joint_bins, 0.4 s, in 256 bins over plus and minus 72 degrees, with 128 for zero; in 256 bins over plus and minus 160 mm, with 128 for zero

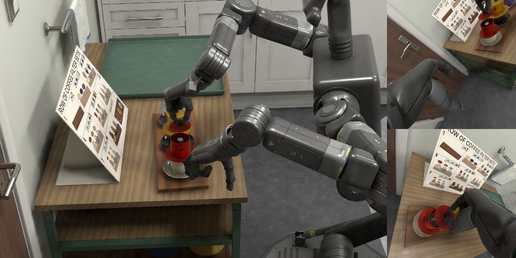R joints 121 -6 -94 84 76 -96 103, 491 121 202, -1 0 -100, 96 -27 -1, 4, tips 15 33 124, 16 57 126, 6 45 63, -10 43 56, -22 42 51. L joints 67 113 -38 120 115 -65 -6, 353 426 240, 0 -1 -100, -94 35 0, 80, tips 15 1 125, 24 -95 126, 6 -94 125, -10 -40 66, -21 -39 60. Torso joints 182. Base. Camera 192 1485 1099, 15 -82 -56, -99 -17 -2

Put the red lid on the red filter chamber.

126 126 127 127 126 129 129 1 128 128 128 128 128 128 128 128 128 128 128 128 128 128 128 128 128 128 128 128 128 128 215 128 128 128 128 128 128 128 128 128 128 128 128 128 128 128 128 128 128 128
